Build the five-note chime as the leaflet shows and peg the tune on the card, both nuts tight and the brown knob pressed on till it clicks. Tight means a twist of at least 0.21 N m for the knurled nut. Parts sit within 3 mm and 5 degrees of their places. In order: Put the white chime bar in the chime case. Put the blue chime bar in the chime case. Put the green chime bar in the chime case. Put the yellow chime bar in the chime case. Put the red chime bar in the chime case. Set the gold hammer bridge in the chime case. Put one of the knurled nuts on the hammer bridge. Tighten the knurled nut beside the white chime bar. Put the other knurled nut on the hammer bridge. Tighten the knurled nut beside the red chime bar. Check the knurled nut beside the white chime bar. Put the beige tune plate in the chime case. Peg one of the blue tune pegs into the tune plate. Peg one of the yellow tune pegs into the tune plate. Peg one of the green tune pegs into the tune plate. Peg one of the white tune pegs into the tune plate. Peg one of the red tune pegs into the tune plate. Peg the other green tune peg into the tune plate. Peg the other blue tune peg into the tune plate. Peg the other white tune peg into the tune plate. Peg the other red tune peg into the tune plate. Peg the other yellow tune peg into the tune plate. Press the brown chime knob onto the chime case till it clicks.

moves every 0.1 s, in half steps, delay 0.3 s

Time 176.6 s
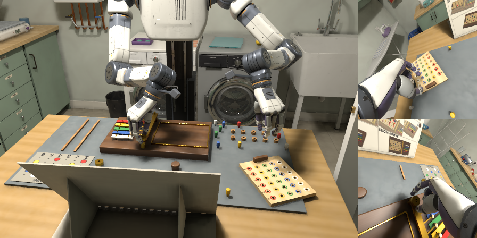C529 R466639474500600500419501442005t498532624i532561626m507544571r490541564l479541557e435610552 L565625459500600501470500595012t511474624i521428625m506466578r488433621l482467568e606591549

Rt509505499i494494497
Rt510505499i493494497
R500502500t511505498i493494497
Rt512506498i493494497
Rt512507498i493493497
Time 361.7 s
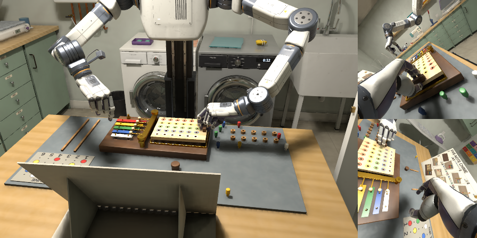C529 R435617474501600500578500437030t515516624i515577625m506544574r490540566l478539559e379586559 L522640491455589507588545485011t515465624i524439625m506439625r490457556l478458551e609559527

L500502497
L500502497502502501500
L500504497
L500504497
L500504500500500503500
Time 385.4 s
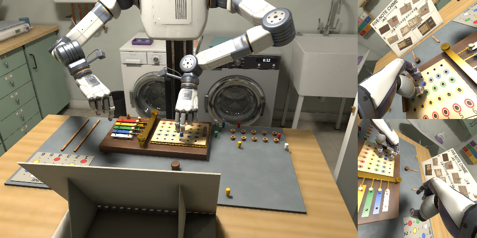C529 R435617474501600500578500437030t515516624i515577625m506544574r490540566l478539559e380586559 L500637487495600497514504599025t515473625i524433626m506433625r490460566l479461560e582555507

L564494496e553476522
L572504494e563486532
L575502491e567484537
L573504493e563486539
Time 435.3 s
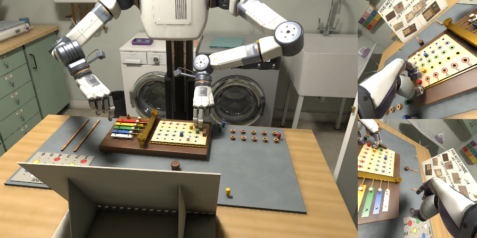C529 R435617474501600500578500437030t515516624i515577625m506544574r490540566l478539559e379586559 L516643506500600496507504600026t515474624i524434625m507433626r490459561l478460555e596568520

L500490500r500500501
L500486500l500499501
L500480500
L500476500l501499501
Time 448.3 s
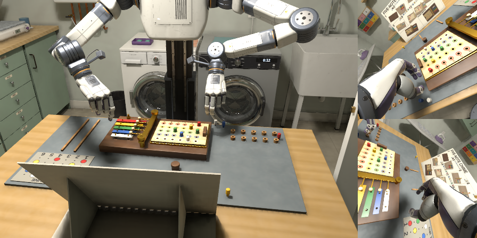C529 R435617474501600500578499437030t515516624i515577625m506544574r490540566l478539559e380586559 L528634513500600499514501599024t515473624i524434626m507433625r490460566l479461560e610558528

L533552516
L520556507
L509550501
L501540498
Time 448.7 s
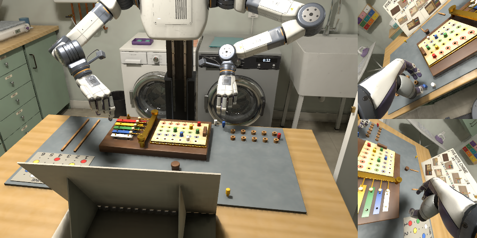C529 R435617474501600500578499437030t515516624i515577625m506544574r490540566l478539559e380586559 L541639520500600499514500599024t515473624i524434626m507433625r490460566l479461560e620556540

L500528497
L500520497
L498512499
L500508500
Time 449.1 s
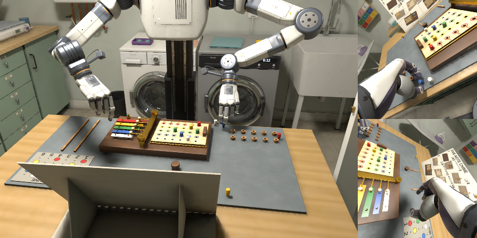C529 R435617474501600500578500437030t515516624i515577625m506544574r490540566l478539559e380586559 L542648520500600500514500599024t515473624i524434626m507433625r490460566l479461560e619560541

hold
hold
hold
Lt500496500i500506500m500505500
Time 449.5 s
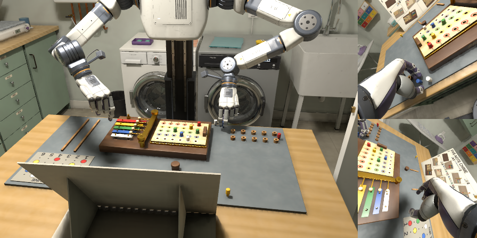C529 R435617474501600500578500437030t515516624i515577625m506544574r490540566l478539559e380586559 L542651520500600500514500599024t515473624i524434626m507433625r490460566l479461560e618561541

hold
Lt500496500i500506500m500505500
Lt500496500i500506500m500505500
Li500506500m500505500
Lt500496500i500506500m500505500
Lt500496500i499506499m500505500
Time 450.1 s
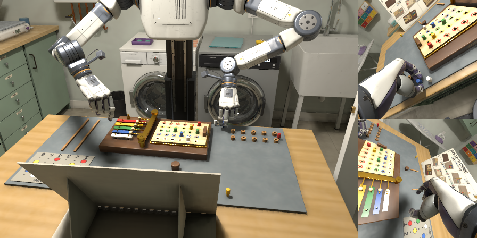C529 R435617474501600500578500437030t515516624i515577625m506544574r490540566l478539559e380586559 L542651520500600500514500599015t515469624i524440626m507438625r490460566l479461560e618561541

Lt499500500m500501500
Lt500496499i499502499m500502499r500500499l500500499
Lt501491497i499503499m499503498r500500497l500500497
Lt502487496i499504498m499505497l501500497
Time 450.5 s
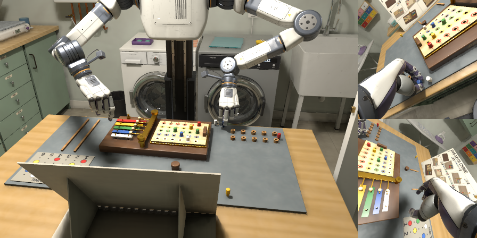C529 R435617474501600500578500437030t515516624i515577625m506544574r490540566l478539559e380586559 L542651520500600500514500599007t515466625i524446626m507443626r490460566l479461560e618561541

Li499505498r500500497
Li499506498m500506498r500500497l501499498
Lt501490497l500500498
Lm500506497r500500497l500500498
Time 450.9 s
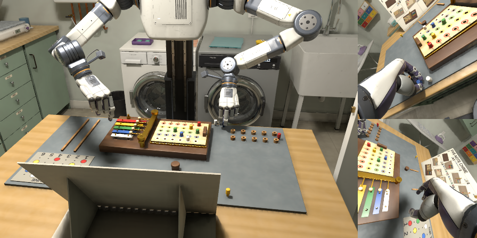C529 R435617474501600500578500437030t515516624i515577625m506544574r490540566l478539559e380586559 L542651520500600500514500599005t515465624i524447626m506444625r490460564l479461557e618561541

Ll500500498
Lr500499497l500499498
hold
Lr500499498l500499498
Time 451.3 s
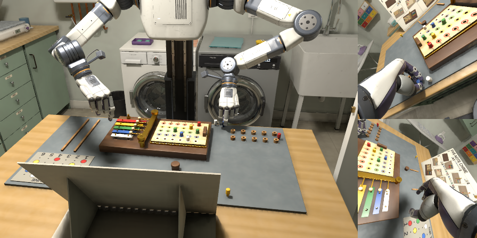C529 R435617474501600500578500437030t515516624i515577625m506544574r490540566l478539559e380586559 L542651520500600500514500599004t515464624i524447625m506444626r490460561l479460555e618561541

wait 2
Lt500490497r500499499l500499499
hold
L500496500
L500492500
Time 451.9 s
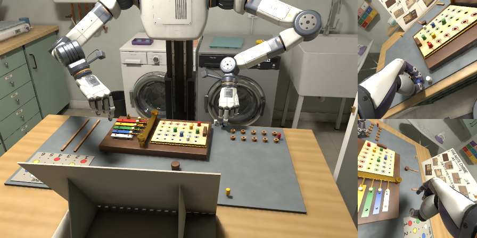C529 R435617474501600500578500437030t515516624i515577625m506544574r490540566l478539559e380586559 L542651520500600500514500599004t515464624i524448625m506444625r490459557l478459552e618561541

L500486500e502490497
L501480498
L500472500
L499464502
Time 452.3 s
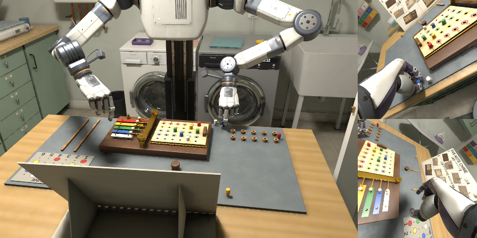C529 R435617474501600500578500437030t515516624i515577625m506544574r490540566l478539559e380586559 L542650520500600500514500599004t515464624i524448625m506444625r490458557l478458551e619561541

L497466500
L497468498
L495460497
L491450496
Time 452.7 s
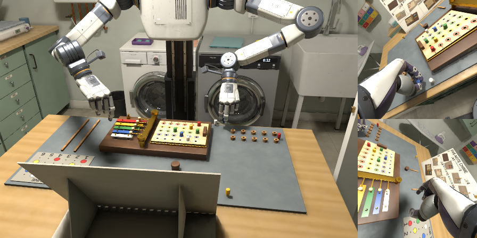C529 R435617474501600500578500437030t515516624i515577625m506544574r490540566l478539559e380586559 L542645520500600500514500599004t515464624i524448625m506444625r490458557l478458551e620558541

L475446490e492482480
L458454483e473492454
L441472473
L431492469
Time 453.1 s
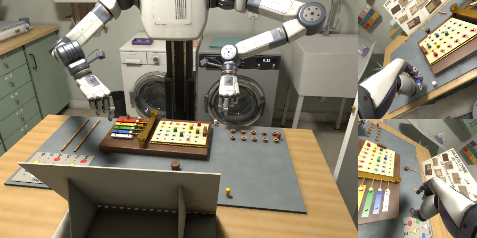C529 R435617474501600500578500437030t515516624i515577625m506544574r490540566l478539559e380586559 L541637519500600500514500599004t515464624i524448625m506444625r490458557l478458551e622555542

L428500467
L430502468e431520435
L429500470e429516438
L425500467e428514442
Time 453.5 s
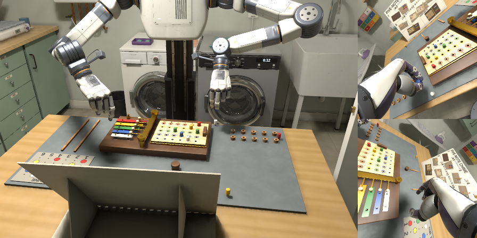C529 R435617474501600500578500437030t515516624i515577625m506544574r490540566l478539559e380586559 L533630516500600500514500599003t515464624i524448625m506444625r490458557l478458551e614556531

L426500466e429514451
L426498463e430512456
L428500464e431512462
L425502465e429510465
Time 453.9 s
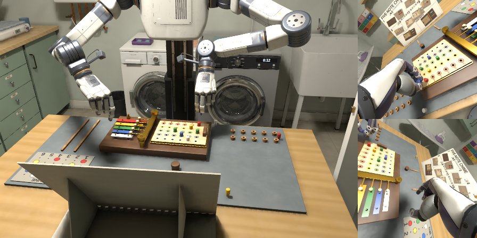C529 R435617474500600500578500437030t515516624i515577625m506544574r490540566l478539559e380586559 L517631509500600500514500599003t515464624i524448625m506444625r490458557l478458551e599560519

L425502467
L427502468
L429502470
L430504468e435506481
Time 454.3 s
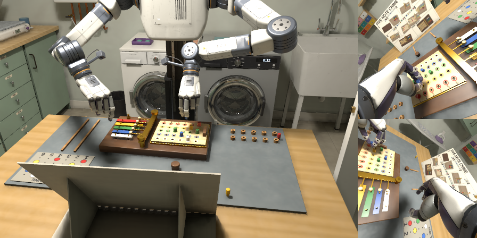C529 R435617474500600500578500437030t515516624i515577625m506544574r490540566l478539559e380586559 L502631501500600500514500599003t515464624i524448625m506444625r490458557l478458551e585562511

L438514474e441508486
L452524478e451512493
L468532487
L481530489
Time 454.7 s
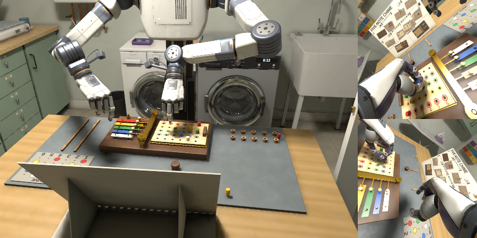C529 R435617474500600500578500437030t515516624i515577625m506544574r490540566l478539559e380586559 L487631495500600500514500599003t515464624i524448625m506444625r490458557l478458551e571565507

L490524493
L493514495
L494508498
hold
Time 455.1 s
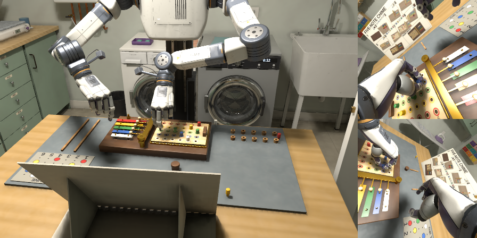C529 R435617474501600500578500437030t515516624i515577625m506544574r490540566l478539559e380586559 L479637492500600500514500599003t515464624i524448625m506444625r490458557l478458551e563567506

hold
hold
hold
L500500500497500500500
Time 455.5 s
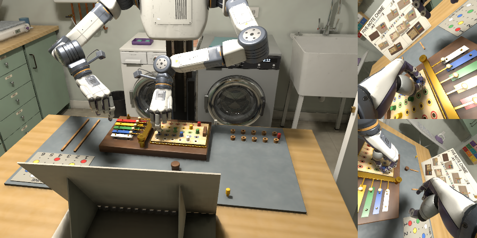C529 R435617474501600500578500437030t515516624i515577625m506544574r490540566l478539559e380586559 L478639491500600500514500599003t515464624i524448625m506444625r490458557l478458551e562569506

L500502500
L500504500496500499500
L498502499496500499500
L499502502496500499500
L499504502
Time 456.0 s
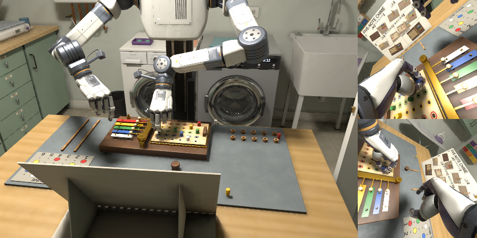C529 R435617474501600500578500437030t515516624i515577625m506544574r490540566l478539559e380586559 L478639491500600498514502599003t515464624i524448625m506444625r490458557l478458551e562569506

hold
L500504500
L500504500
L500506500
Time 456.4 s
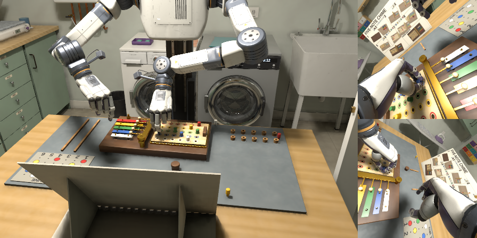C529 R435617474501600500578500437030t515516624i515577625m506544574r490540566l478539559e380586559 L478640491500600496514504599003t515464624i524448625m506444625r490458557l478458551e561570506

L500506500
L500508500
L500508500
L500508500
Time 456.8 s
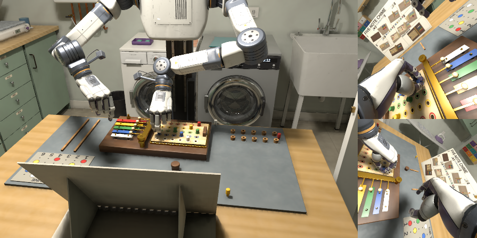C529 R435617474501600500578500437030t515516624i515577625m506544574r490540566l478539559e380586559 L478641491500600496514504599003t515464624i524448625m506444625r490458557l478458551e561570507

L500506500
L500506500
L500506500
hold
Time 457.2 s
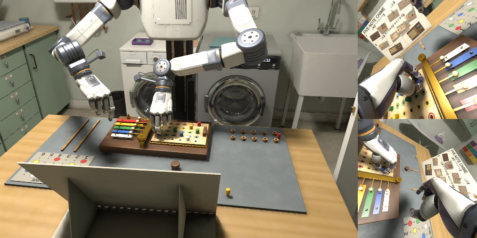C529 R435617474501600500578500437030t515516624i515577625m506544574r490540566l478539559e380586559 L478642491500600496514504599003t515464624i524448625m506444625r490458557l478458551e561571507

hold
hold
Lt500495498i499502499m500504498
Lt500499500i500501500m500501500
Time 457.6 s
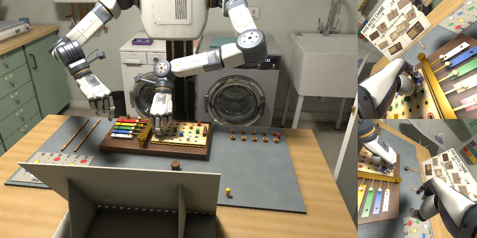C529 R435617474501600500578500437030t515516624i515577625m506544574r490540566l478539559e380586559 L478643491500600496514504599003t515464624i524448625m506444625r490458557l478458551e561572507

Lt500502500i500498500m500498500
Lt500504500i500496500m500495500
Lt500509500i500488500m500490500r500501502l500501501
Lt500509500i500485500m500490500r500501504l501502505
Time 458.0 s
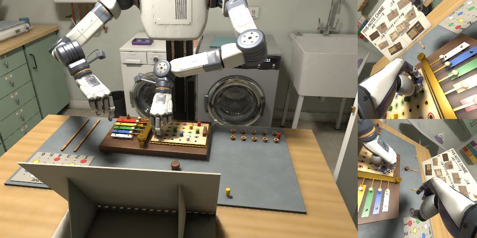C529 R435617474501600500578500437030t515516624i515577625m506544574r490540566l478539559e380586559 L478643491500600496514504599004t515465624i524448625m506444625r490458557l478458551e561572507

Lt500504500i500490500m500495500l500501503
Lr500501506l501502504
Ll501502503
Li500501500r500501504
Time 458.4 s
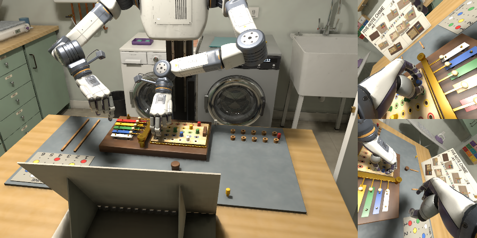C529 R435617474501600500578500437030t515516624i515577625m506544574r490540566l478539559e380586559 L478643491500600496514504599025t515474624i524435625m506433625r490459559l479460554e561572507

Ll500500502
L500496500r500500502
L500490500l500500501
L498484499l500500501
L498480499l500500501e499484492
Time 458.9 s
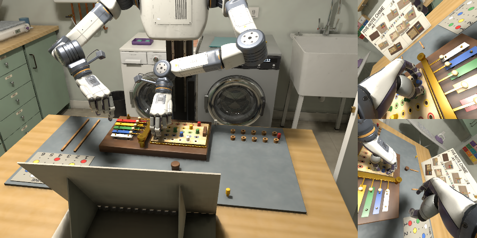C529 R435617474501600500578500437030t515516624i515577625m506544574r490540566l478539559e380586559 L478643491500600496514504599025t515473624i524434625m506433625r490460565l479462558e561572507

L500476500
L503474502
L508474503503500500500
L516476509504500501500
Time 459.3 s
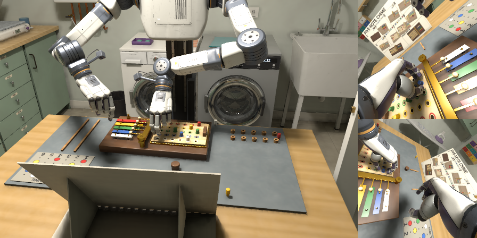C529 R435617474501600500578500437030t515516624i515577625m506544574r490540566l478539559e380586559 L478640491500600496514504599024t515473624i524434625m506433625r490460566l479461559e561570507

L526476516506496502500
L541480526504492501500
L555490533503486500500e540496509
L564498537503484500500e545500512
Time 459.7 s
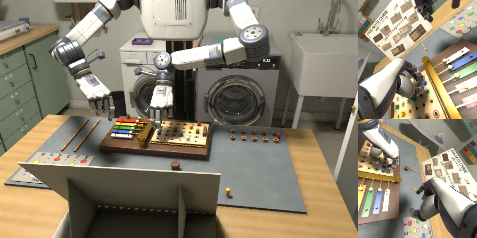C529 R435617474501600500578500437030t515516624i515577625m506544574r490540566l478539559e379586559 L479635492500600497514503599024t515473624i524434625m506433625r490460566l479461559e563567506

L569502538501482498500e547504516
L569502538500482500500e546508518
L566500539500482500500
L564502537501482498500
